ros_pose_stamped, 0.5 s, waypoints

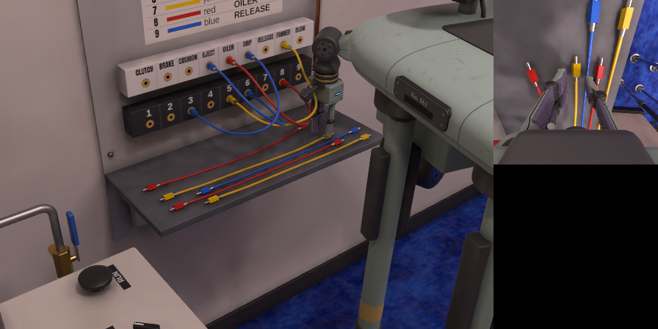R 696 -54 842, 5 -4 -100, -95 -30 -4, 30. Base. Camera -605 657 1637, 80 -30 -53, -35 -94 -1
pose: {position: {x: 0.6963, y: -0.0537, z: 0.8418}, orientation: {x: 0.807, y: -0.590, z: 0.034, w: 0.001}}
gripper: {position: 0.0301}
base: {forward: 0.0000, left: 0.0000, turn_left: 0.000}

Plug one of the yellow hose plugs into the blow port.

pose: {position: {x: 0.6977, y: -0.0534, z: 0.8378}, orientation: {x: 0.809, y: -0.587, z: 0.003, w: 0.024}}
gripper: {position: 0.0192}
